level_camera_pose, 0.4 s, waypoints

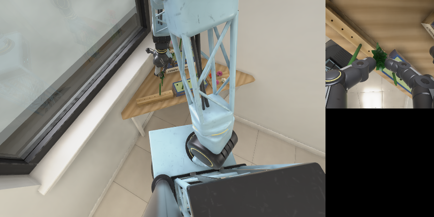R -3 664 575, 1 100 3, 53 -3 85, 14, tips 0 -19 175, 30 95 176, 0 19 177, -30 97 175. Camera 1667, 0 90 43, 100 0 0
R499666394501600503553497585014t500500500i500500500m500500500r500500500

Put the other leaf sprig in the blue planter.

R521666399502600504551496586000t500528486m500458476r500499500
